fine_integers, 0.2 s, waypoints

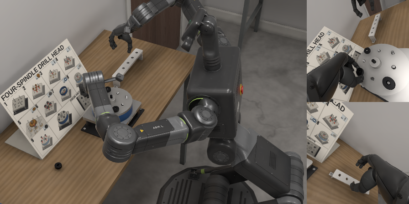R 472 -198 182, 0 1 -100, 97 -25 0, 59, tips 15 10 124, 24 84 125, 6 84 125, -10 40 66, -22 39 60. L 495 100 130, 0 0 -100, -53 85 0, 12, tips 16 -28 124, 15 -65 126, 7 -44 75, -10 -41 67, -21 -40 60. Camera -45 1357 1391, 17 -71 -68, -97 -23 0
47150,-19828,18222,-24788,-19154,-144,5873,1460,1001,12415,2374,8361,12504,615,8389,12514,-963,4024,6581,-2168,3927,5978,49481,10027,13047,8698,-30152,15,1175,1614,-2776,12405,1519,-6467,12598,665,-4433,7470,-967,-4075,6696,-2129,-3967,5986

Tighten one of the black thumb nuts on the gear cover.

47196,-19808,18228,-24821,-19137,-122,5916,1476,936,12413,2377,8327,12504,611,8324,12517,-962,4025,6588,-2158,3927,5989,49442,9952,12954,8690,-30146,30,0,1252,-3772,12201,1686,-5454,12375,659,-4435,7437,-969,-4080,6621,-2042,-3940,5816
